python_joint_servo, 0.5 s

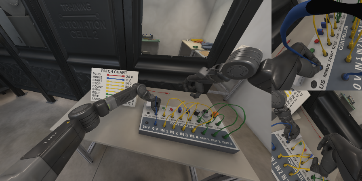R joints 112 68 -88 116 83 -75 38, 458 -273 1094, 0 0 -100, 98 22 0, 12, tips 17 28 107, 18 66 107, 6 44 74, -10 40 66, -22 39 60. L joints 75 1 -75 57 90 -57 -7, 522 -148 889, -27 -16 -95, -50 86 0, 0, tips 9 -38 123, 17 -48 125, 6 -44 68, -10 -41 60, -21 -41 54. Torso joints 283. Base. Head 0 34. Camera 101 -2 1387, 80 0 -60, 0 -100 0
right.servo_j([1.947, 1.183, -1.531, 2.016, 1.450, -1.305, 0.656])
right.gripper.move(0.012)
right.move_thumb(0.017, 0.028, 0.107)
right.move_index(0.018, 0.066, 0.107)
right.move_middle(0.006, 0.044, 0.074)
right.move_ring(-0.010, 0.040, 0.066)
right.move_little(-0.022, 0.039, 0.060)
left.servo_j([1.309, 0.024, -1.308, 0.992, 1.570, -0.997, -0.127])
left.gripper.move(0.000)
left.move_thumb(0.009, -0.038, 0.123)
left.move_index(0.017, -0.048, 0.125)
left.move_middle(0.006, -0.044, 0.068)
left.move_ring(-0.010, -0.041, 0.060)
left.move_little(-0.021, -0.041, 0.054)
torso.move(0.283)
base.move(0.000, 0.000, 0.000)
head.move(-0.001, 0.601)

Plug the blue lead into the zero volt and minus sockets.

right.servo_j([1.949, 1.183, -1.531, 2.019, 1.451, -1.308, 0.658])
right.move_index(0.017, 0.066, 0.107)
left.servo_j([1.343, 0.029, -1.284, 0.988, 1.585, -1.043, -0.132])
left.gripper.move(0.015)
left.move_thumb(0.015, -0.027, 0.124)
left.move_index(0.015, -0.071, 0.124)
left.move_middle(0.006, -0.043, 0.075)
left.move_ring(-0.010, -0.039, 0.065)
left.move_little(-0.021, -0.039, 0.059)
head.move(-0.003, 0.601)
